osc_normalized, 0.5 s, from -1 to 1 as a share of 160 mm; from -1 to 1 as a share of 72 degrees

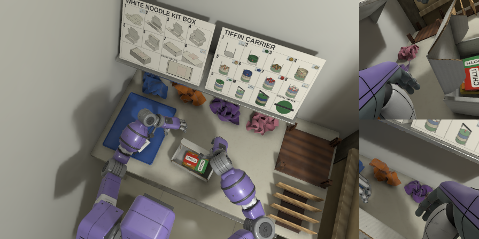R 576 -56 1043, -2 23 -97, 100 5 -1, 48, tips 15 15 125, 21 78 125, 4 78 125, -12 79 121. L 622 156 914, 3 -13 -99, -56 82 -13, 84, tips 15 2 125, 21 -97 126, 4 -96 126, -13 -96 122. Base. Camera 157 -100 2332, 35 17 -92, 43 -90 -1

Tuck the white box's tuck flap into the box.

[0.041, 0.544, -0.179, -0.064, 0.009, -0.081, 0.00, 0.000, 0.000, 0.000, 0.000, 0.000, 0.000, 0.000, 0.000, 0.000, 0.000, 0.000, 0.000, 0.006, -0.008, -0.006, 0.013, -0.019, -0.001, -1.00, 0.000, 0.000, 0.000, 0.000, -0.012, -0.005, 0.000, 0.000, 0.000, 0.000, -0.029, 0.007, 0.000, 0.000, 0.000]
